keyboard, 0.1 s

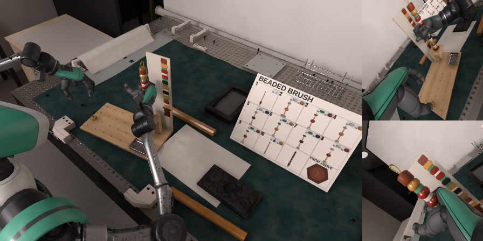R -178 624 807, -66 1 75, 75 -5 66, 11, tips 15 12 124, 20 40 67, 5 36 69, -11 32 66, -21 22 72. L -393 673 791, 0 100 0, -93 0 -36, 56, tips 15 -11 124, 24 -82 125, 6 -82 125, -10 -40 66, -22 -39 60. Base. Camera 1706, 0 72 70, 100 1 0

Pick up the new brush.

R> a1 r2 w1 l1 z2 L> x1
